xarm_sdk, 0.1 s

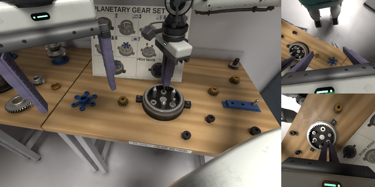R 440 -292 932, 0 0 -100, 99 -10 0, 9. L 373 -11 1062, 0 0 -100, 0 100 0, 128. Base. Head -27 46. Camera 142 -36 1265, 62 -31 -72, -45 -89 0
right.set_servo_cartesian([440.1, -291.6, 931.5, 179.9, 0.1, 84.1])
right.set_gripper_position(58)
left.set_servo_cartesian([372.7, -11.1, 1061.9, 180.0, 0.0, -180.0])
left.set_gripper_position(850)
base.move(0.0, 0.0, 0.0)
head.move(-26.9, 46.2)

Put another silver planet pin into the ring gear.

right.set_servo_cartesian([440.2, -291.7, 919.1, 179.8, 0.0, 84.1])
right.set_gripper_position(0)
